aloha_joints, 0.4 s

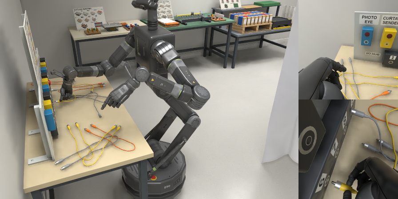R joints 43 7 -31 71 10 -93 132, 609 -130 44, 44 45 -78, -6 -85 -52, 2, tips 17 34 107, 19 57 109, 6 45 62, -10 43 56, -22 42 50. L joints -23 60 37 136 61 -70 68, 371 353 237, 28 -49 -83, -87 -50 0, 72, tips 15 12 123, 15 -106 124, 6 -44 74, -10 -40 66, -21 -39 59. Torso joints 330. Base. Camera 607 1485 880, -32 -82 -48, -93 37 -2
[-0.393, 1.046, 0.646, 2.371, 1.056, -1.230, 1.184, 0.75, 0.015, 0.012, 0.123, 0.015, -0.106, 0.124, 0.006, -0.044, 0.074, -0.010, -0.040, 0.066, -0.021, -0.039, 0.059, 0.758, 0.124, -0.537, 1.243, 0.171, -1.619, 2.308, 0.02, 0.017, 0.034, 0.107, 0.019, 0.057, 0.109, 0.006, 0.045, 0.062, -0.010, 0.043, 0.056, -0.022, 0.042, 0.050, 0.330, 0.000, 0.000, 0.000]

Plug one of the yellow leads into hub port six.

[-0.393, 1.046, 0.646, 2.371, 1.057, -1.230, 1.183, 0.74, 0.015, 0.012, 0.123, 0.016, -0.106, 0.124, 0.006, -0.043, 0.074, -0.010, -0.040, 0.066, -0.021, -0.039, 0.059, 0.786, 0.129, -0.535, 1.207, 0.207, -1.614, 2.237, 0.00, 0.018, 0.042, 0.103, 0.020, 0.048, 0.104, 0.007, 0.045, 0.062, -0.011, 0.043, 0.056, -0.021, 0.041, 0.051, 0.330, 0.000, 0.000, 0.000]
